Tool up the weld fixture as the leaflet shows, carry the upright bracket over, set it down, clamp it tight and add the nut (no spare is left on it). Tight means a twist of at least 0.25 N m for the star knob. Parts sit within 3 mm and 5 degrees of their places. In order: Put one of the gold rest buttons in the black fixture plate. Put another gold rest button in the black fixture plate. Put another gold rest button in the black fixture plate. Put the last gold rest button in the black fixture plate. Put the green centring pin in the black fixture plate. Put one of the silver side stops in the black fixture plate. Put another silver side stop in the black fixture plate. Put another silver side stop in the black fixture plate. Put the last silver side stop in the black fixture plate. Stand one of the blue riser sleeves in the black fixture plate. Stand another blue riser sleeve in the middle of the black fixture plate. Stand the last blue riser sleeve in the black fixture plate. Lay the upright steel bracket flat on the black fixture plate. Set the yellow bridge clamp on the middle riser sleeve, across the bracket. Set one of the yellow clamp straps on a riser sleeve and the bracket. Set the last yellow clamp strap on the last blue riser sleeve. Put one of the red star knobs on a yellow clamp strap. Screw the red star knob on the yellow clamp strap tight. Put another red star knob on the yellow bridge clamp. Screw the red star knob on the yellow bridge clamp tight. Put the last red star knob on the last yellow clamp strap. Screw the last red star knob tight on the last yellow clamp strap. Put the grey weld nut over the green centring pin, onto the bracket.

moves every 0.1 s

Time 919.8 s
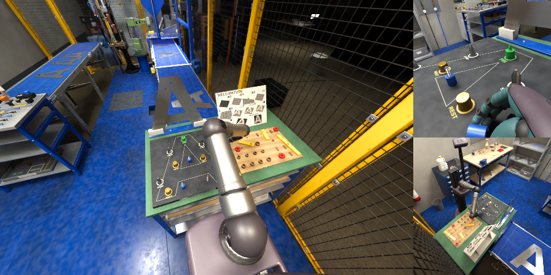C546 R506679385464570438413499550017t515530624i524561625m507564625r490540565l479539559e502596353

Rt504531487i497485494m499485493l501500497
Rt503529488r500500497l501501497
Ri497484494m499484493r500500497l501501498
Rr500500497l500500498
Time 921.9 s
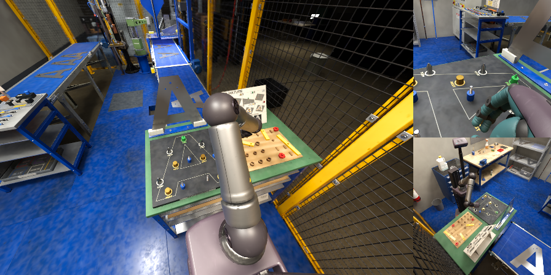C546 R510652369469586460414492551010t515534624i523559625m506559626r490540566l479539559e504557330

hold
Rt500498500i500503500m500502500
R499504504t500486500i500514500m500514500
R498510510499499499500t500484500i500516500m500516500
R497515516
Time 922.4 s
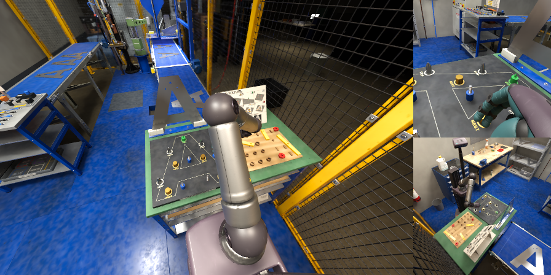C546 R509653370469586459414493551032t515523625i523570625m506570626r490540566l479539559e504558331

R496517518498499498500
R496518519498499498500
R496518519498499498500
R496519519498499498500
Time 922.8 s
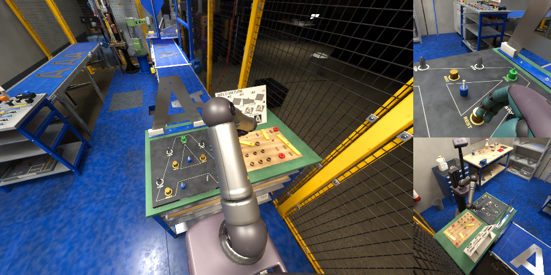C546 R508659377471586457413496550043t515518624i523575625m506575626r490540566l479539559e503564336

R496518519499499498500
R496518519499499498500
R496517518499499498500
R497513513
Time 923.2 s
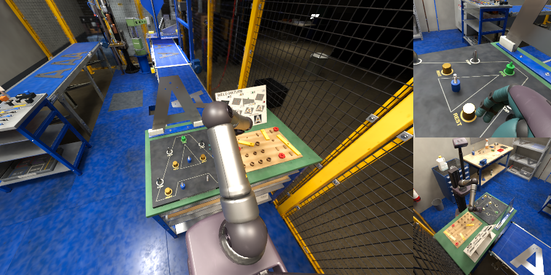C546 R507665383474585455413499548043t515518624i523575625m506575626r490540566l479539559e503570341

hold
R500502503
hold
hold
hold
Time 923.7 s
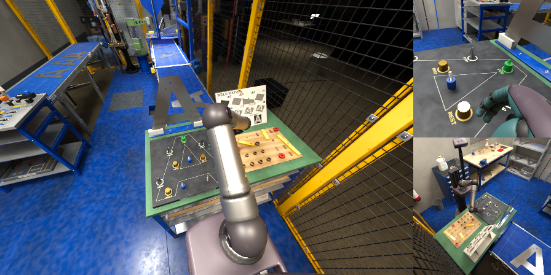C546 R506667385475585454412500548043t515518624i523575625m506575626r490540566l479539559e503572342

R502503498501505500500
R503506498502510500500
R505510497504515500500
R506513497505518500500
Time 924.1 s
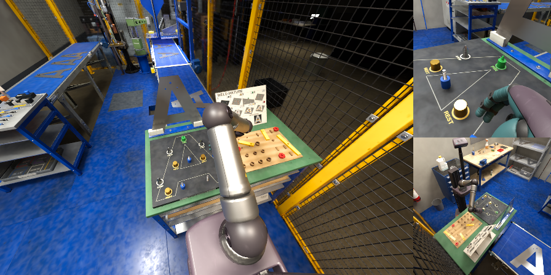C546 R507669385471586458417499556043t515518624i523575625m506575626r490540566l479539559e503571342

R505516497504517500500
R504519497503514500500
R503522498502509500500
R502522498
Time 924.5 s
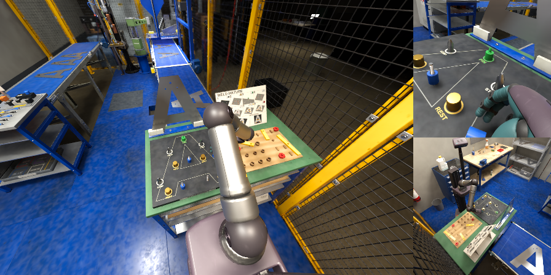C546 R508676385464588468428496569043t515518624i523575625m506575626r490540566l479539559e504571342

R501516499
hold
hold
R500500499t500507500i500494500m500493500
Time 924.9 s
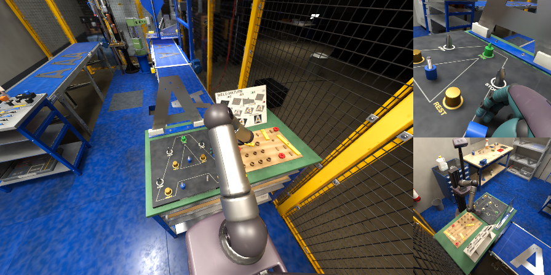C546 R508679385464588468428496570042t515518624i523575625m507575626r490540566l479539559e504574344

Rt500513500i500488500m500488500
Rt500512500i500488500m500487500
Rt500511500i500490500
Rt501504499i500498500m499497499
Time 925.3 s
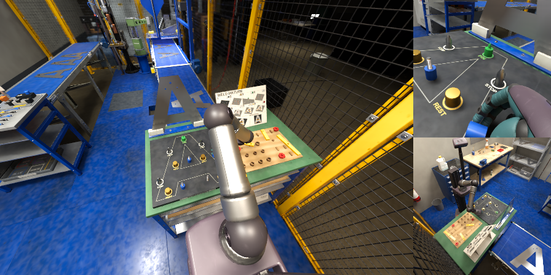C546 R508679385464588468428495570020t515529625i524563626m507565626r490540566l479539559e504573343

Rt501511496i499496498m499495497r500501498l500500498
Rt502518493i499493496m499491495r500500497
Rt502518494i499492497r500500497l501500497
Rt501512497i499494499m500493498r500500497
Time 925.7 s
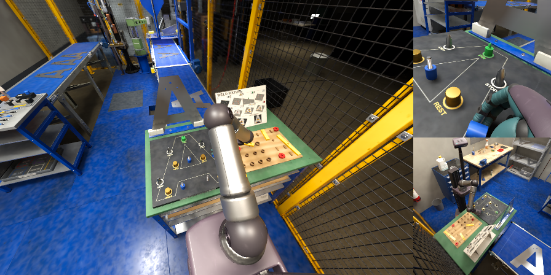C546 R508679385464588468428496570018t515531624i524563625m506564625r490540563l479539557e504573344

Ri499494499r500500497l501501498
Rr500500497l501501498
Rt501514496i499493498r500500497l500500498
Rt501517495i499492498m499492497l500500498
Rt501518494i499491497m499491496r500501497l500500498
Rl500501498
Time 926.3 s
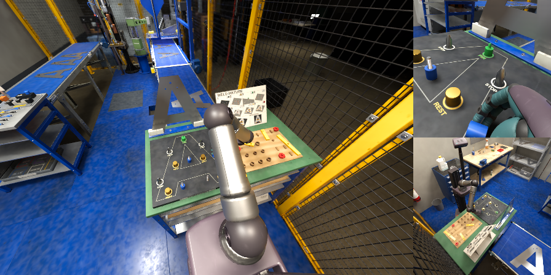C546 R508679385464588468428496570018t515531624i523563625m506564625r490540559l479540553e504573343

R500499499501500499500
R500497498503501497500m500491497r500501499l500501499
R500495498507501494500
R499494497511502490500t501512496i499494498m500494498r500501499l500501499
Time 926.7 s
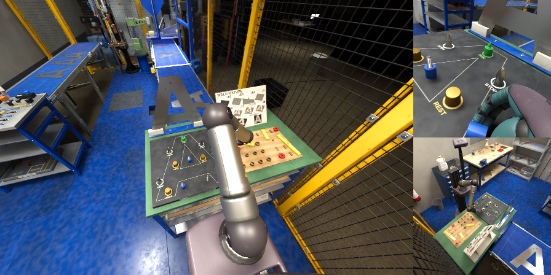C546 R508679384466589471429496570017t515531624i524563625m506564625r490541557l478541551e503572342

R498494497514503487500r499501499
R497494496515503484500r499502499
R497495496516503483500i499495499
R497496496516503483500t501514496
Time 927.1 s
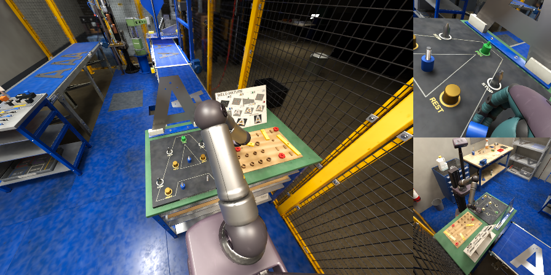C546 R508678385478596485430496571018t515530624i524562625m506564625r490543556l478542551e496564334

R497497496516503482500t501513497
R498497496515504482500t501514496i499494498m500493497e474485471
R497498496515504482500t501512497m500494498e472488472
R497498496515504482500e472492473
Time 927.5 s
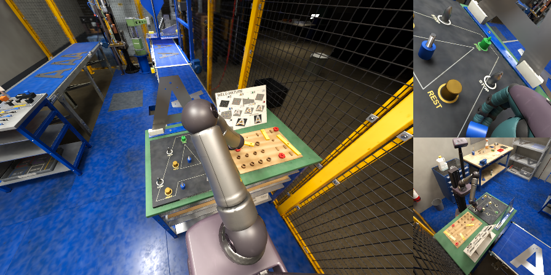C546 R507677384500600505433496574018t515530624i523563625m507564625r490543556l478542551e488559325

R497499496515503482500t501513496e470496473
R498499496515503481500e465502473
R498500495515503481500
R498501495515503481500t501515495i499494498m499493497
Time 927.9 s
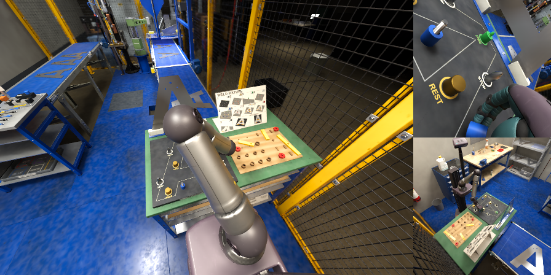C546 R507676384518596519434497575018t514530624i523563625m507564625r490543556l478542551e478558317

R497502496515503481500t502517495i499493498m499492497
R498502497515504481500t502518494i499491497m499491496
R498502497515504481500
R498502497514504481500
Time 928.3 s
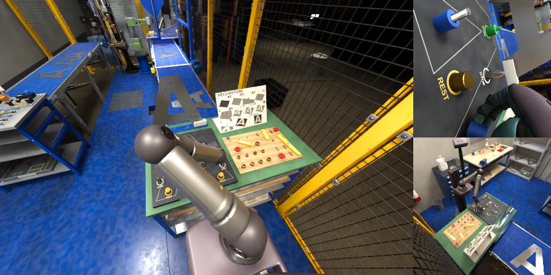C546 R507677384541584535437499578017t514531624i523562625m506563625r490543556l478542551e460568307

R498502498514503481500
R498502498513503482500
R499502498511502485500
R499501499509502489500
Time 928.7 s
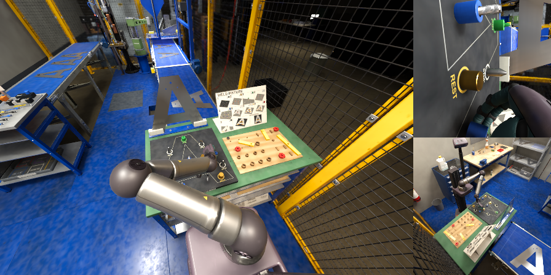C546 R507677384558568544440500580017t514531624i524562625m506563625r490543556l478542551e444587293

R500503499506501493500t502515495i499493498m500493497
R500504500t501512496i499495498m500494498
R501505499
R501503499500500499500
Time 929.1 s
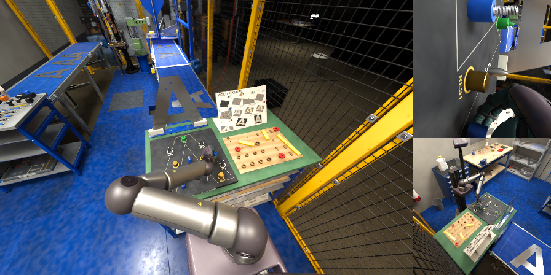C546 R507678384563562547441500580018t514530624i523563625m506563625r490543556l478542551e440596288

hold
hold
R501500500
hold
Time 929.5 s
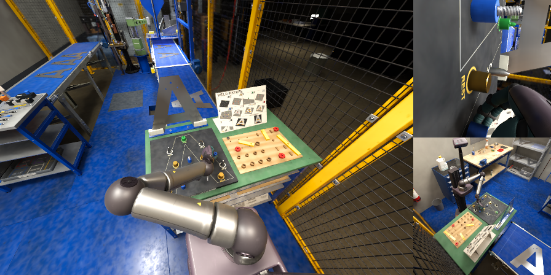C546 R507679384563562546441500580018t514530624i523563624m506563625r489543556l478542551e439596288

hold
hold
R502500500
hold
hold
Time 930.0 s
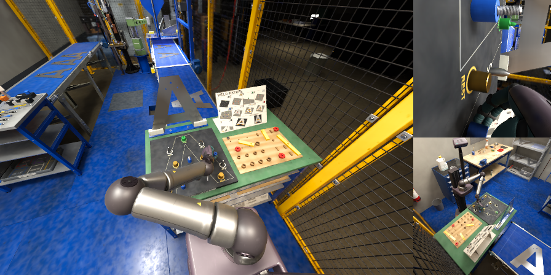C546 R507679384563562546441500580018t514530624i523563624m506563625r489543556l478542551e439597288

hold
Rt501510497i499496499m500495498
Rt500503500i500499500m500498500
Rt500499500i500501500m500501500
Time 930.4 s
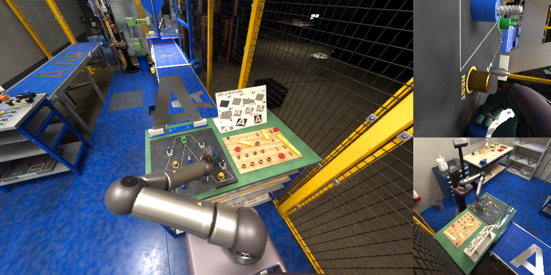C546 R507679384563562546441500580019t514530624i523563625m506564625r490543556l478542551e439597288

Rt500497500i500503500m500503500
Rt500495500i500505500m500505500
Rt501492500i500509501m500509500r500498504l500498503
Rm500507500l500499503
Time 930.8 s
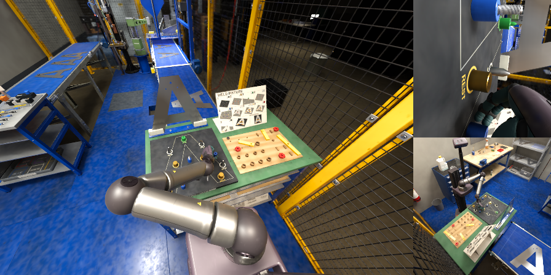C546 R507679384563562546441500580030t514524624i523569625m506569625r490543556l478542551e439597288

Rr500498507l501498505
Rr500500504l501499502
Rr500500502l500500502
R502499499500500501500r500500502l500500502
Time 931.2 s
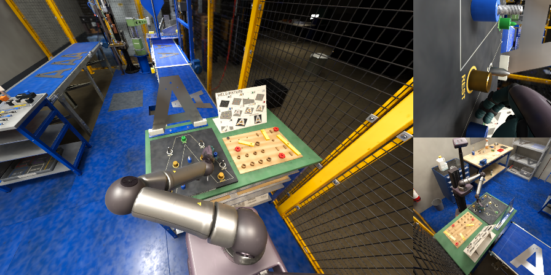C546 R507679384563562546441500580038t515520624i523573626m506573625r490541562l478540556e439597288

R502498500498500504500
R503496500495500508500r500500502
R504495501491500512500r500500502l501500502
R504493501489500515500
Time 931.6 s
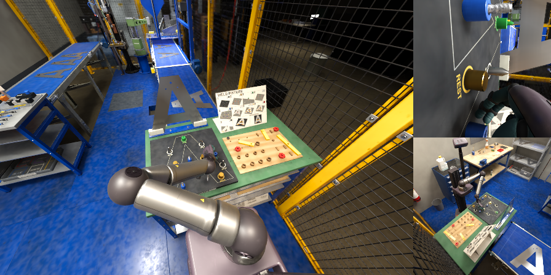C546 R507678384559568543441500580038t515520624i523573626m506574625r490541565l478540558e444588294

R504492501487500517500e550433539
R504491502487500518500r500499501l500499501
R504491502486500519500
R505491502487500519500
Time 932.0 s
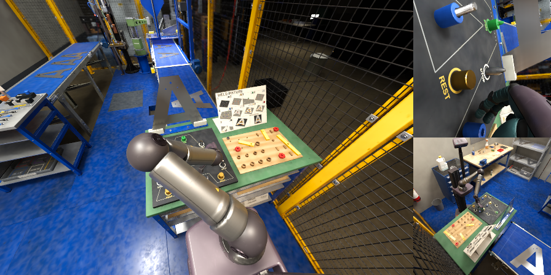C546 R508677384544584532441500581038t515520624i523573626m506574625r490540566l478539560e461567306

R505491502487500519500
R504491502487500519500
R504491502487500519500
R504492502487500518500
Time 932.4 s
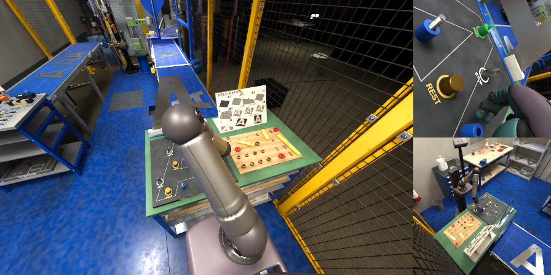C546 R508675384525595519441500581038t515520624i523573626m506574625r490540566l478539560e483553315

R505493502487500518500
R504494502487500517500
R504495501489500515500
R503496500491500511500
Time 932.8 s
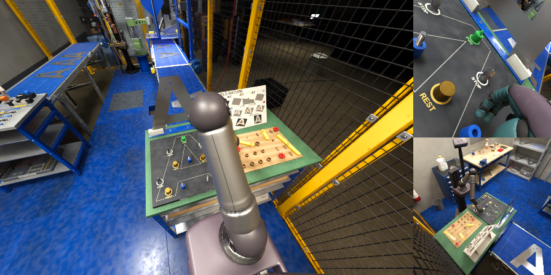C546 R508673384506600505441500581038t515520624i523573626m506574625r490540566l478539560e497550319

R502497499494500507500
hold
hold
R501500499
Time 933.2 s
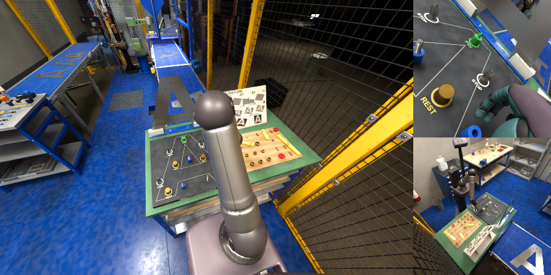C546 R508673384500600500441500581038t515520624i523573626m506574625r490540566l478539560e499550321

hold
hold
R501505499
R502510499
R502514500
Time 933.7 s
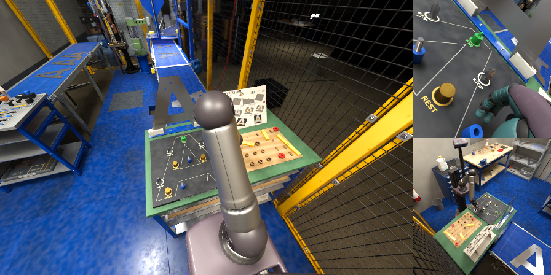C546 R508674384500600500441500581038t515520624i523573626m506574625r490540566l478539560e499551322

R501513500
R501509499
hold
R501501499
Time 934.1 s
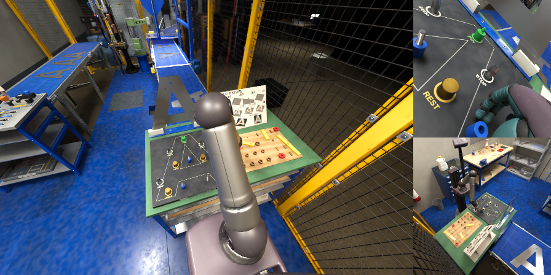C546 R508678384500600500441500581038t515520624i523573626m506574625r490540566l478539560e499553324

Rt500505501i500494500m500494500
Rt500511501i500488500m500488500
Rt500511500i500487500m500488500
Rt500506500i500494500m500494500
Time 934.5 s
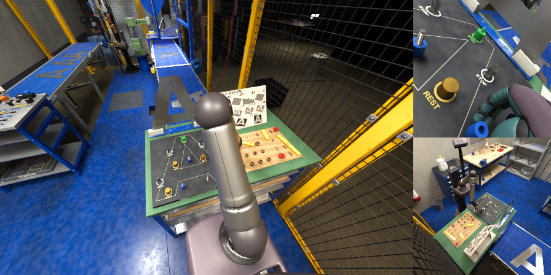C546 R508678384500600500441500581020t515529625i523563626m506563626r490540566l478539560e499553325

Rt500501499m500499499
Rt501509497i500496498m500497498r500500498l501501499
Rt502518495i499492497m499493497r500500497l501500497
Rt502522493i498489496m499490496l501500497
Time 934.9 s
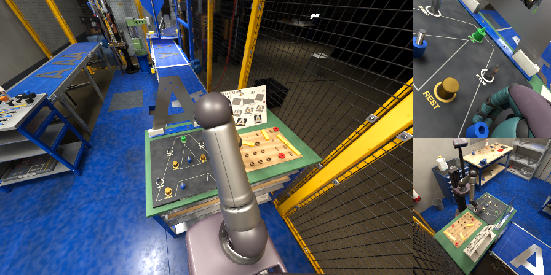C546 R508678384500600500441500581017t515530624i524562625m506562625r490540565l479539558e499553325

Rr500500497l501500497
Ri498488496m500490496r500500497l501501497
Rr500500497
Rt503520493r500500497l500500498
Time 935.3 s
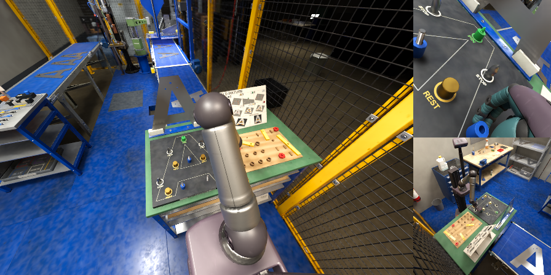C546 R508678384500600500441500581015t514531624i524561625m506561625r490540561l479540555e499553325

Rr500501497l500500498
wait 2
Rr500501498l500501498
hold
R500499499
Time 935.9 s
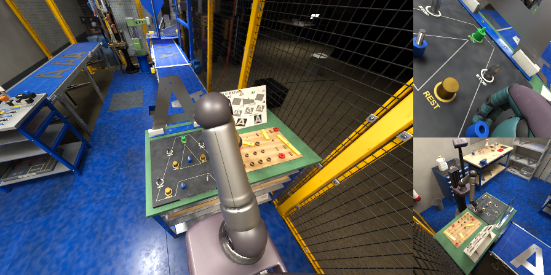C546 R508678384500600500441500581015t515531624i524561625m506561625r490541557l479540552e499553325

Rr500501499l500501499
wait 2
R500488499
R501476499
R501459498
